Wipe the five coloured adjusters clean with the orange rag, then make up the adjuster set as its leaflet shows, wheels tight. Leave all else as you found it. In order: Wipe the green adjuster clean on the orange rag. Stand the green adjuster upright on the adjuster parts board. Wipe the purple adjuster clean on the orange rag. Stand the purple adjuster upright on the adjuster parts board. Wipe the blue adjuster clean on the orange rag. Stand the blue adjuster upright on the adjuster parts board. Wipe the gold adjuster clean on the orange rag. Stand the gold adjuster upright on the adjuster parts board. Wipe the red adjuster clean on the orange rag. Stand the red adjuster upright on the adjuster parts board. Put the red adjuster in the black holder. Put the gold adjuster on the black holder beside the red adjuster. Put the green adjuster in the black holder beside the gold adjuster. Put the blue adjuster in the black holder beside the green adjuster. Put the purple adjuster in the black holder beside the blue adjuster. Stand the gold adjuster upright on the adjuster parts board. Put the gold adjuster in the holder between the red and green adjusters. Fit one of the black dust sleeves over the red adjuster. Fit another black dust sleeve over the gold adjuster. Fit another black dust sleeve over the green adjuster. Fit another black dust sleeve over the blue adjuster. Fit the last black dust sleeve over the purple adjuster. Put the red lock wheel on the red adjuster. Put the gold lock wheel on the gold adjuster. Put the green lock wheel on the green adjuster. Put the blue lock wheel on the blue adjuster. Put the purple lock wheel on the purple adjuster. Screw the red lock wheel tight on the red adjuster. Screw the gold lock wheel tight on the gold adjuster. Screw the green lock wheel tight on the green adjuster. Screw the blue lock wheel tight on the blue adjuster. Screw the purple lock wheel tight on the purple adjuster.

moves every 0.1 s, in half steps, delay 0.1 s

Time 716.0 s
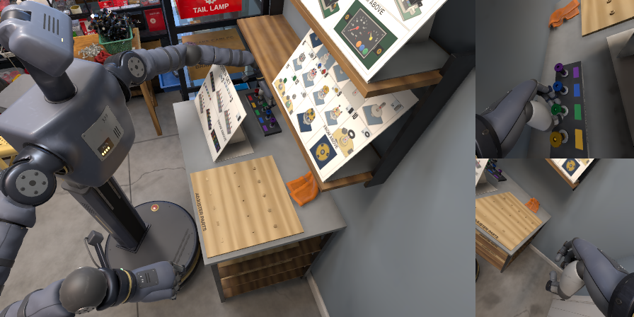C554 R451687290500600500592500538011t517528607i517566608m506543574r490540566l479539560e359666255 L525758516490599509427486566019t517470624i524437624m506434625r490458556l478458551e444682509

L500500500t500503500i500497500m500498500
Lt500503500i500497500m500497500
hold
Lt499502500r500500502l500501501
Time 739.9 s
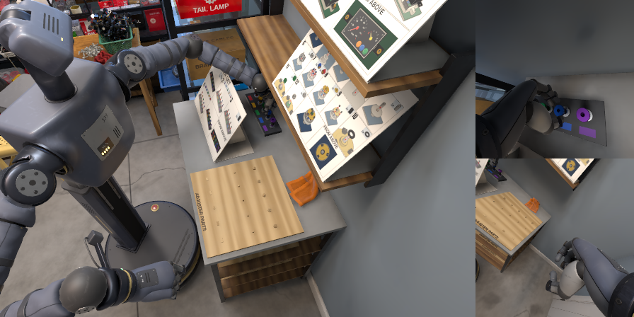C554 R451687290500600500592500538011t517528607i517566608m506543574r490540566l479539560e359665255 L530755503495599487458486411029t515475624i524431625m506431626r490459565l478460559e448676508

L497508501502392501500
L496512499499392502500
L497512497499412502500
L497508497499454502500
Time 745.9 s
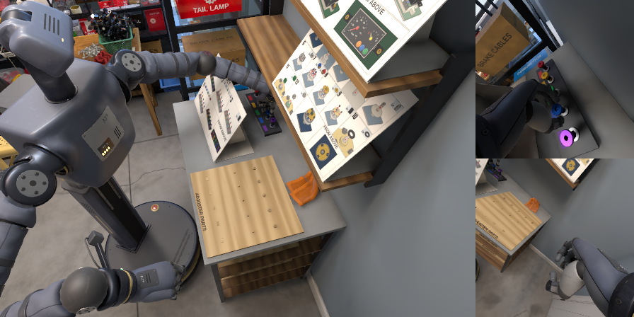C554 R451687290500600500592500538011t517528607i517566608m506543574r490540566l479539560e359666255 L530758503505599487534486407030t515476624i524431625m506431625r490460566l478460559e459683495

hold
L500500500500504500500t500495500i500504500m500505500
L502500501500514500500
L502500501500550500500
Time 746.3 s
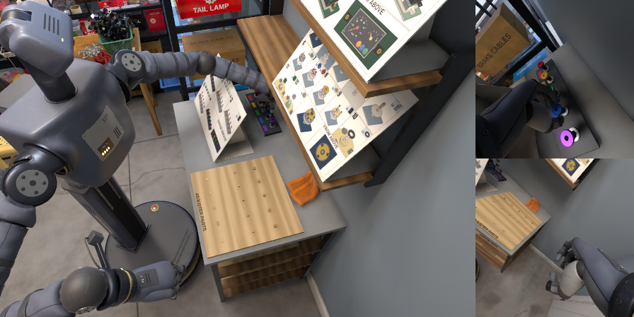C554 R451687290500600501592500538011t517528607i517566608m506543574r490540566l479539560e359666255 L530758503505599487530486406024t515473625i524434625m506434625r490460566l478460559e459683496

L502500501500586500500t500496499i499500500
L500500500500604500500t501487496i499503499m500505498r500500498l501500498
L503500499500608500500t502480493i499507498m499509496r500500497e457460552
L503500497500608500500i499508498m499510496l501500497
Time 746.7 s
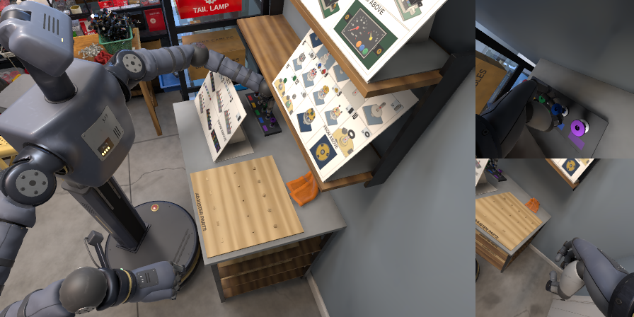C554 R451687290500600501592500539011t517528607i517566608m506543574r490540566l479539560e359666255 L530758503495599488463487408020t516469624i523435625m506434625r490460564l479460558e450677506

L503498497498606499500i499509498m500511496r500500497
L501500496498606499500t500484495r500500497l500500498
L501498496498604499500l500500498
L501498498500592500500t500485496i499507498r500500497l500500498
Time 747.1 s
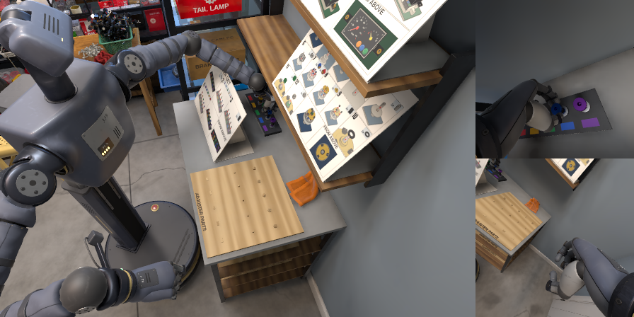C554 R451687290500600501592500539011t517528607i517566608m506543574r490540566l479539560e359666255 L530758502487599495409486461019t516469624i524435625m507434625r490460561l479460555e443671513

L501498498500578500500t500487496i499506498m499509496l500499498e498484506
L501498498498570499500t500488497i499505499m499508497r500499497l500499498
L501498498498566499500t499489497i499503499m499507497l500499498
L501498498499566497500l500499498
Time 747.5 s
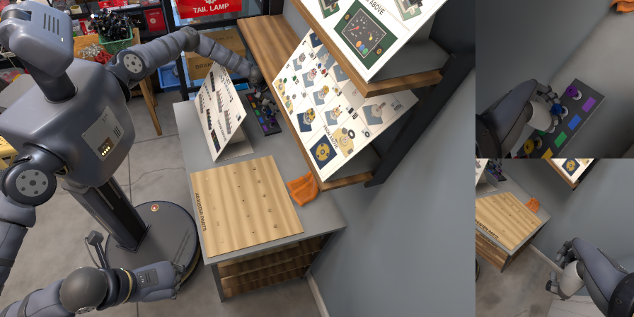C554 R451687290500600501592500538011t517528607i517566608m506543574r490540566l479539560e359666255 L530758502486599502402486513020t516470624i523435625m506435625r490459558l478459553e443669514

L501498498500566500500t499490497m500506498r499499499
L501500498500572500500l500499499
L499500497500580500500t500489497i500504499m500507498r500499499
L498500499500588500500m500507497r500498499
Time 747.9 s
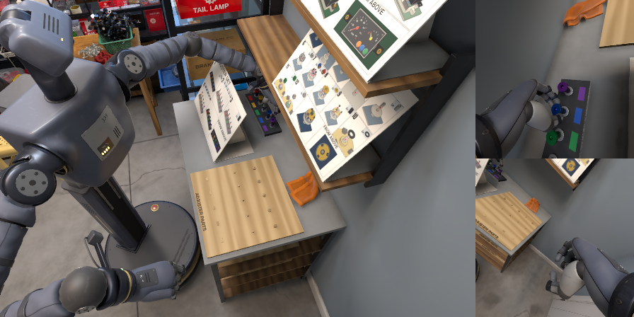C554 R451687290500600500592500539011t517528607i517566608m506543574r490540566l479539560e359665255 L530758502489599509422486560020t515470624i523435625m506435625r490459557l478458551e446675510

L498500499500598500500
L499500497500590500500
L499500497500552500500
hold
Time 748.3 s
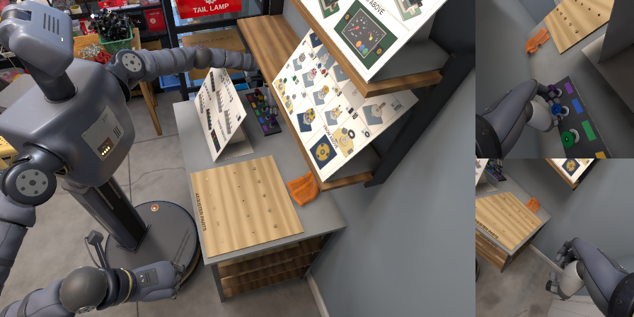C554 R451687290500600500592500538011t517528607i517566608m506543574r490540566l479539560e359665255 L530758502496599513466487593019t515470624i523436625m506435625r490457556l478458551e457681499

Lt499491497i500503499
Lt499493498i500502500m500505498
hold
Lt499491498m500506498
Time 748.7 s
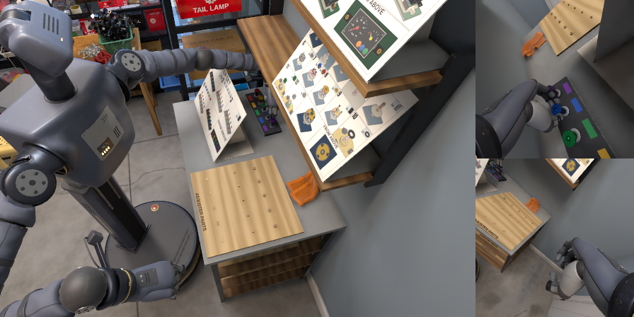C554 R451687290500600500592500539011t517528607i517566608m506543574r490540566l479539560e359666255 L530758502496599513467486593020t515470624i524436625m506435625r490457556l478458551e457681499

hold
Lt500495499i500501500m500503499
L500500500500494500500t500499500i500501500m500501500
L500498500500470500500t500502500i500499500m500499500
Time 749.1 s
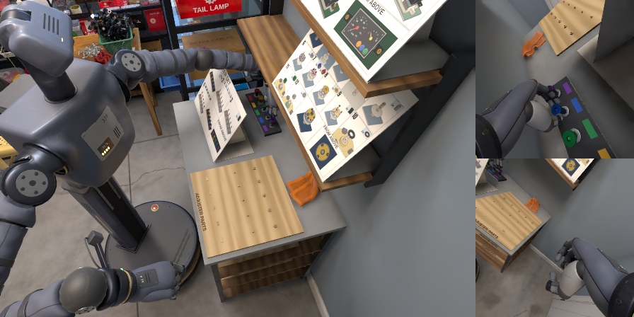C554 R451687290500600501592500538011t517528607i517566608m506543574r490540566l479539560e359666255 L530758502495599513466486593021t515471624i524435625m506434625r490457556l478458551e457681499

L501494503500432500500t500503500i500497500m500497500
L501488503500408500500i500496500
L501486503501408498500t500502500i500498500
L500490500499416497500t500502500i500499500r500500503l500500502
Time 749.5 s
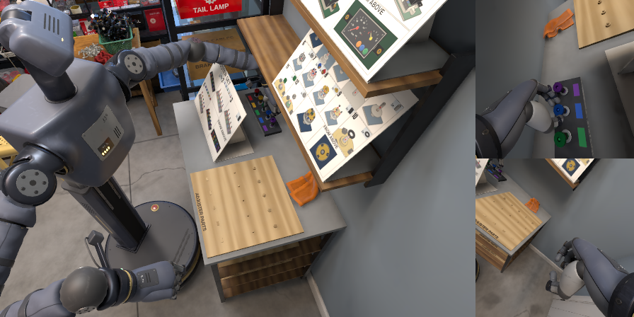C554 R451687290500600500592500539011t517528607i517566608m506543574r490540566l479539560e359666255 L530756503488599509421485560027t514474624i524432625m506431625r490457556l478458551e446675510

L502494501499424497500i500499500r500501504l501502505
L502498501498428499500r500502507l501503505
L502500501498430499500r500501504l501502505
L500500500500432500500r500500503l500500503
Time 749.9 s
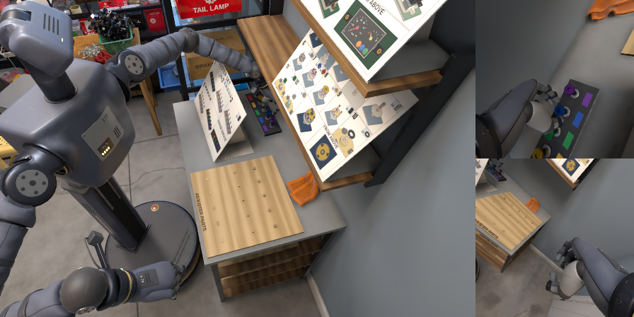C554 R451687290500600501592500538011t517528607i517566608m506543574r490540566l479539560e359666255 L530756502486599502402486511029t514475624i524431625m506431625r490459562l479461557e442669514

L499500502500430500500r500500502l500500502
L501498503500426500500t501501500r500500502l500500502e508498496
L499500502500416500500
L501500503500404500500r500501501
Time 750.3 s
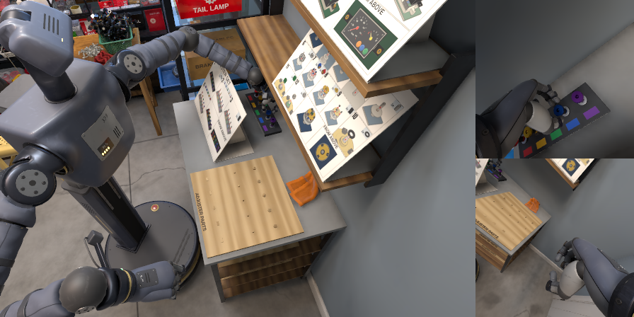C554 R451687290500600500592500539011t517528607i517566608m506543574r490540566l479539560e359666255 L530755502487599494410486458029t515476624i524431625m506431625r490459565l478461559e443669514

L499500502500396500500r500501501
L499500502500394500500
L497504503500392500500
L497508501500392500500r500500501e548536450
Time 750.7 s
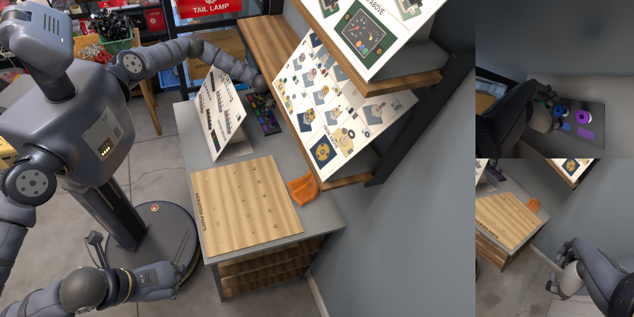C554 R451687290500600500592500538011t517528607i517566608m506543574r490540566l479539560e359666255 L530756503496599487464486408030t515476624i524431625m506431625r490460565l478461560e450676507

L496510499499392502500e552534440
L496514499499394502500e552534434
L494512498499426502500
hold
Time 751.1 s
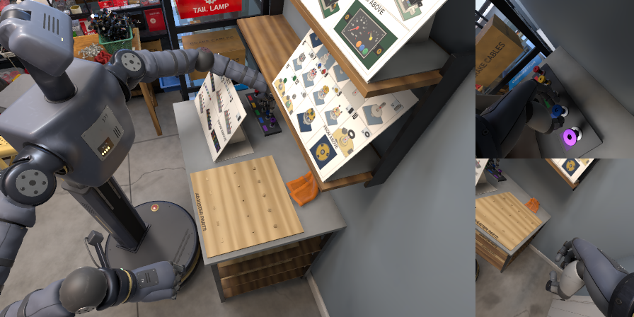C554 R451687290500600500592500538011t517528607i517566608m506543574r490540566l479539560e359666255 L530758503505599487532486406030t515476624i524431625m506431625r490460566l479460560e459682496

L498500499499494502500
hold
L500500500500500500500
hold
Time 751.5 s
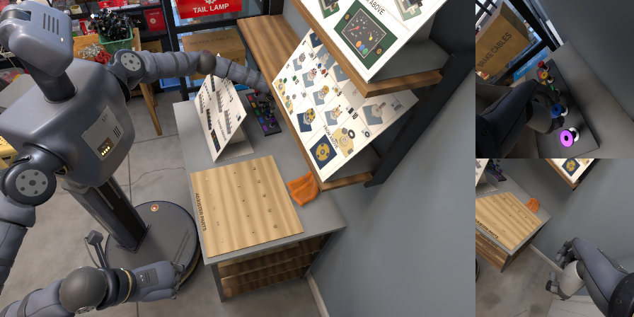C554 R451687290500600500592500539011t517528607i517566608m506543574r490540566l479539560e359666255 L530758503505599487534486407030t515476624i524431625m506431625r490460566l479460560e460683495

hold
hold
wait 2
L497500501500504500500t500496500i500505500m500505500
L497500501500514500500
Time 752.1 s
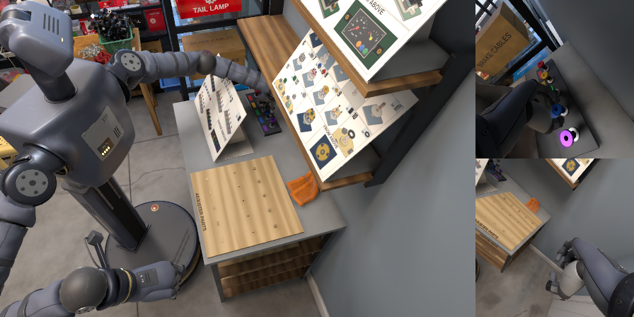C554 R451687290500600500592500539011t517528607i517566608m506543574r490540566l479539560e359666255 L530758503505599487534486407029t515476624i524431625m506431625r490460566l479460560e459682496

L500500500500550500500t500496500
L502500501500586500500t500496499m500502499
L502500501500604500500t501486496i499506498m500506497r500500497l500500498
L503500499500608500500t502478493i498511497m500510496
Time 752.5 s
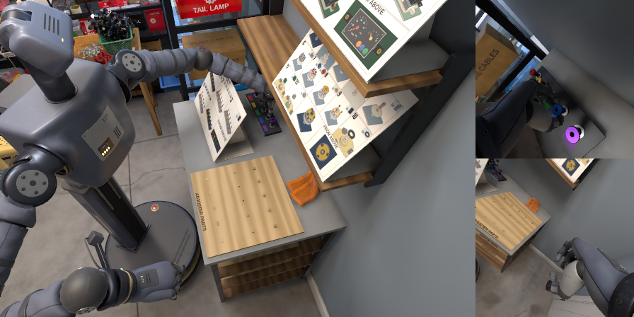C554 R451687290500600501592500539011t517528607i517566608m506543574r490540566l479539560e359666255 L530758503499599486491486401022t516472624i524435625m506436625r490460566l479460560e452679504

L503500497500608500500t501481494i498510497r500500497l501500497
L503498497498608499500i498510497r500500497
L501498496498606499500t500484495r500500497l501499498e469464531
L501500496498602499500t500486496i499509497m500508497r500500497l501500498
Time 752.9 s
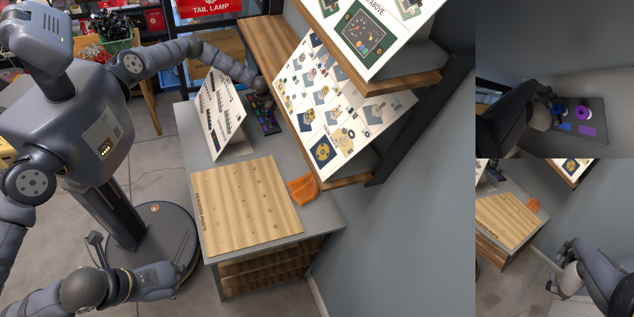C554 R451687290500600501592500539011t517528607i517566608m506543574r490540566l479539560e359666255 L530758503489599491423486437019t516470624i524436625m506437625r490460562l479460556e444672512

L501498496498592499500t500487497i499508498m500507498r500500497l500500498e489476513
L501498498499578497500t500489497i499506498m500505498l500500498
L501498498499570497500t500490498i499505499r500499497l500500498
L501500498500564500500t500493498i499504499m500504499l500499498
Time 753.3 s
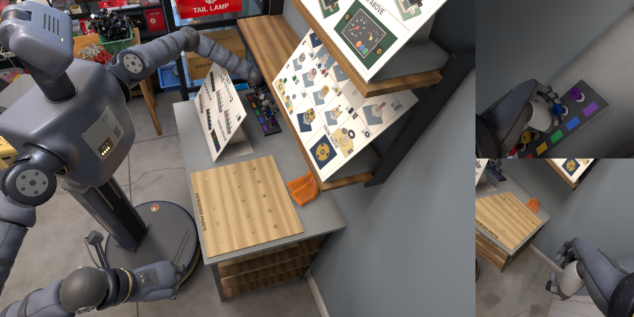C554 R451687290500600500592500538011t517528607i517566608m506543574r490540566l479539560e359666255 L530758502486599500401486496019t515471624i524436625m506437625r490460559l479460554e443669514

L501500498500564500500m500503499l500499498
L499500497500566500500t500494498i499504499r499499499
L499498497500572500500i499503499l500499499
L499498497500582500500r500499499e519544473
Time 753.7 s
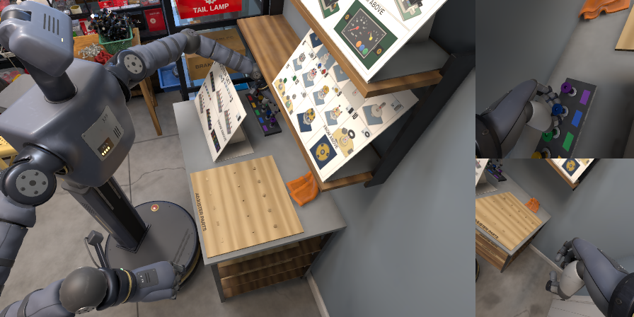C554 R451687290500600501592500538011t517528607i517566608m506543574r490540566l479539560e359666255 L530758502487599506410486542020t515471624i524436625m506436625r490458557l478459552e445673512

L499500497500594500500t500491498i499505499m500504499r500499499
L496502499500602500500t500489497m500505498
L499500497500586500500t500488497i499506498
L499500497500548500500t500489497
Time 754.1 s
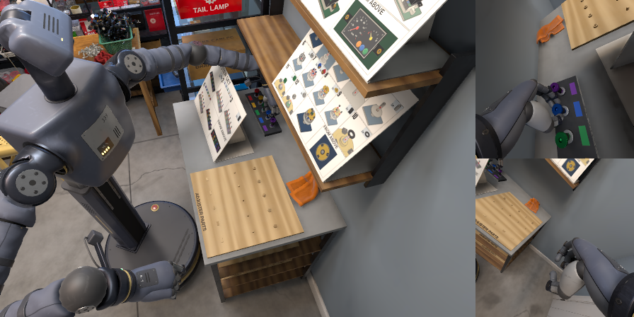C554 R451687290500600500592500538011t517528607i517566608m506543574r490540566l479539560e359666255 L530758502494599512456487589020t515471624i524436625m506436625r490458556l478458551e455682501

Lt500490497r500499500
L497498501502502501500
hold
Lt501488497m499506498
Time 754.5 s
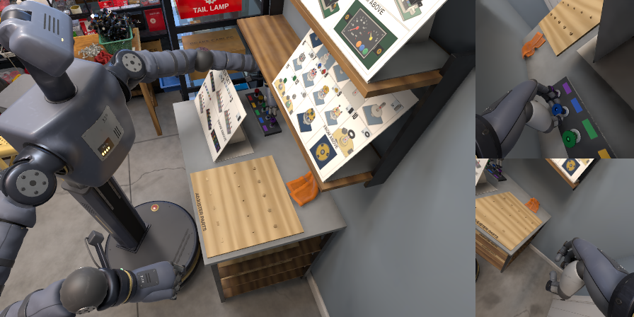C554 R451687290500600500592500539011t517528607i517566608m506543574r490540566l479539560e359666255 L530758502496599513468486594019t515471624i524436625m507436625r490457556l478458551e456682499

hold
L500500500500498500500t500493498i500503499m500503499
L500500500500492500500t500499500i500501500m501500500
L501498503500470500500t500502500i500499500m501498500
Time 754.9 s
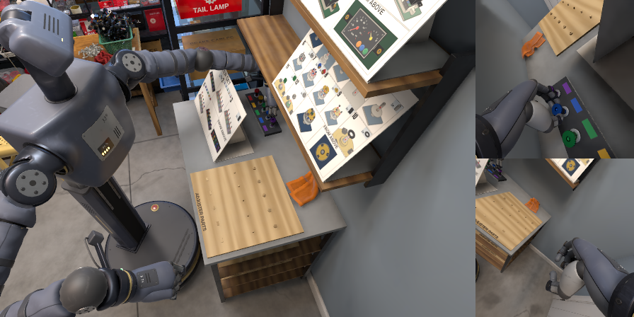C554 R451687290500600501592500538011t517528607i517566608m506543574r490540566l479539560e359666255 L530758502496599513467486593020t515471624i524436625m506436625r490457556l478458551e456682500

L501492503500434500500t500503500i500497500m500497500
L501488503500410500500e440460565
L500488500500408500500
L500490500498414499500i500498500m500498500r500501502l500501501
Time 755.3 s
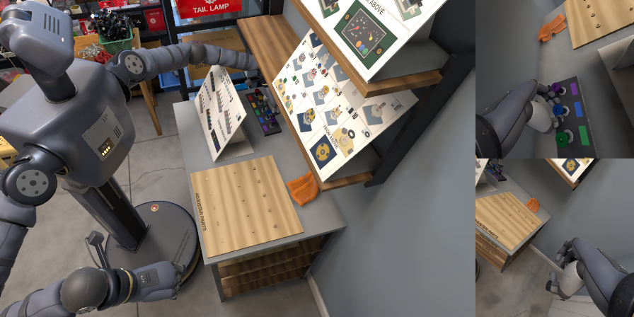C554 R451687290500600501592500539011t517528607i517566608m506543574r490540566l479539560e359666255 L530757503489599510426485566025t515474624i524433625m506433625r490457556l478458551e445675511

L500494500499422497500t500501500m500498500r500502506l500500503
L502498501499428497500i500498500m500498500r500501504l500501504
L502500501500432500500r500503504l501503504
L502500501500432500500r500502504l501502504
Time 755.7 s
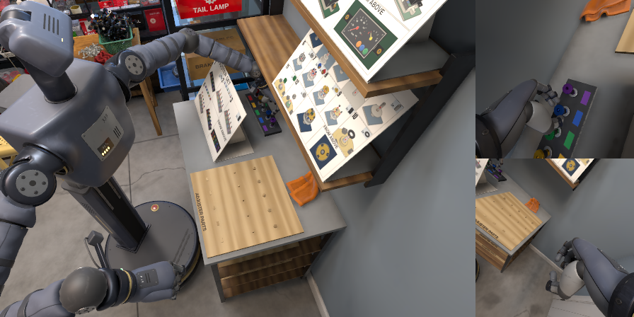C554 R451687290500600501592500538011t517528607i517566608m506543574r490540566l479539560e359666255 L530756502486599503402486517028t515475624i524431625m506431625r490458561l478459555e442670514

L499500502500428500500l501501504
L499500504500424500500
L501498503500416500500r500499502
L501498503500406500500l500500501
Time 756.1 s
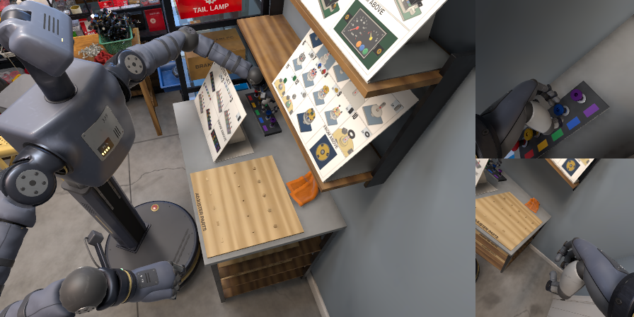C554 R451687290500600500592500539011t517528607i517566608m506543574r490540566l479539560e359666255 L530756503486599495407486465029t515475624i524431625m506431625r490461565l479461559e443670514

L499500502501398498500
L499500502501392498500
L497504501500392500500e546534457
L496508500499392502500
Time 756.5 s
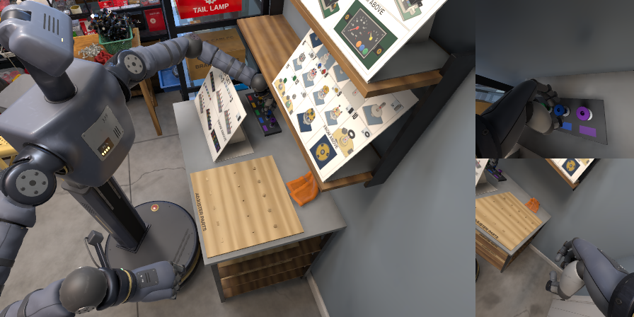C554 R451687290500600500592500539011t517528607i517566608m506543574r490540566l479539560e359666255 L530755503495599487456486411029t515475624i524431625m506431625r490460566l479461560e449677507

L497512501499392502500
L496514499499394502500
L497510497499428502500
L497506497499470502500
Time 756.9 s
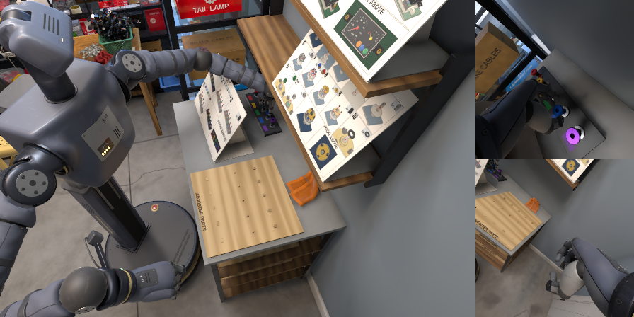C554 R451687290500600500592500538011t517528607i517566608m506543574r490540566l479539560e359666255 L530758503505599487529486405029t515475624i524431625m506431625r490460566l479461560e458684496

hold
hold
hold
hold
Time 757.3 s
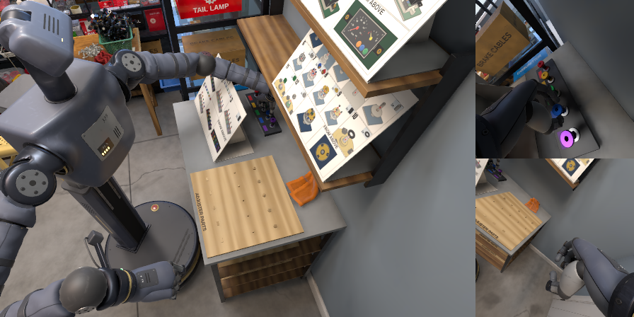C554 R451687290500600500592500539011t517528607i517566608m506543574r490540566l479539560e359666255 L530758503505599487534486407029t515475624i524431625m506431625r490460566l479461560e459684495

L500500500500504500500t500497500i500504500m500504500
L500500500500514500500
L502500501500550500500m500504500
L504500501500586500500t500498500i500503500
